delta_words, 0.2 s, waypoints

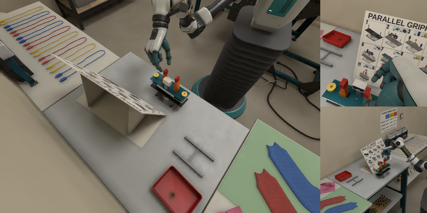R 26 435 443, 35 89 -30, -65 0 -76, 22, tips 15 21 124, 15 72 125, 6 43 74, -10 40 66, -21 39 60. Base. Camera 630, 2 87 50, 100 -2 0

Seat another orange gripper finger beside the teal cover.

R right 1 down 19 near 1 tipaway 0 open 1t500500500i500501500m500500500r500500500l500500499 B500500500
